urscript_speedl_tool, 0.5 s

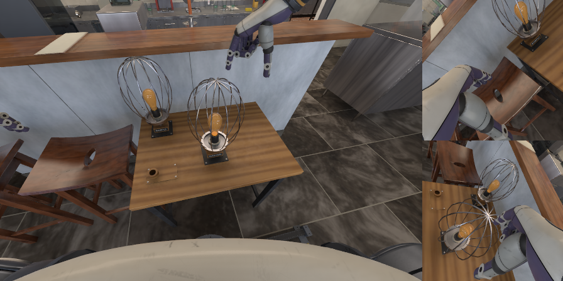R 93 166 377, 3 100 -2, -88 4 47, 61, tips 15 -5 125, 15 98 126, 6 43 74, -10 40 66, -22 39 59. L -501 268 200, 0 100 0, 2 0 -100, 96, tips 15 12 123, 21 -106 124, 4 -106 125, -13 -107 122, -28 -104 102. Base. Head -1 51. Camera 604, 0 78 63, 100 0 0

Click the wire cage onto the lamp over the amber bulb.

speedl(in_tool([-0.017, -0.087, -0.005, 0.00, 0.00, 0.00]), a=5) # right
rq_move(93) # right
set_thumb([0.000, 0.000, 0.000]) # right
set_index([0.000, 0.000, 0.000]) # right
set_middle([0.000, 0.000, 0.000]) # right
set_ring([0.000, 0.000, 0.000]) # right
set_little([0.000, 0.000, 0.000]) # right
speedl(in_tool([0.000, 0.000, 0.000, 0.00, 0.00, 0.00]), a=5) # left
rq_move(0) # left
set_thumb([0.000, 0.000, 0.000]) # left
set_index([0.000, 0.000, 0.000]) # left
set_middle([0.000, 0.000, 0.000]) # left
set_ring([0.000, 0.000, 0.000]) # left
set_little([0.000, 0.000, 0.000]) # left
set_base([0.000, 0.000, 0.000])
set_head([0.00, 0.00])
